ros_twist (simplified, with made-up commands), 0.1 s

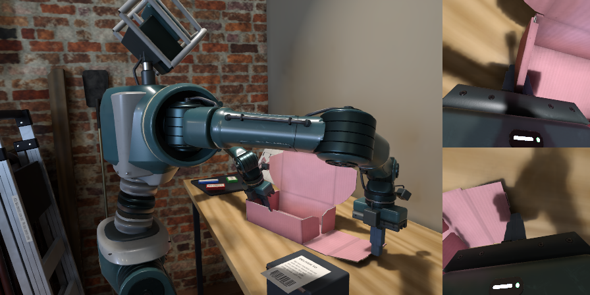R 481 -369 28, 0 2 -100, 15 -99 -2, 0. L 428 32 20, 40 7 -91, 17 -99 0, 9. Base. Camera -169 -823 404, 44 89 -14, 89 -45 -4

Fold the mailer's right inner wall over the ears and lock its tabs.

right_twist: {linear: {x: -0.011, y: 0.045, z: 0.113}, angular: {x: 0.00, y: 0.00, z: 0.00}}
right_gripper: {position: 0.000}
left_twist: {linear: {x: 0.000, y: 0.000, z: 0.000}, angular: {x: 0.00, y: 0.00, z: 0.00}}
left_gripper: {position: 0.001}
cmd_vel: {linear: {x: 0.000, y: 0.000}, angular: {z: 0.00}}
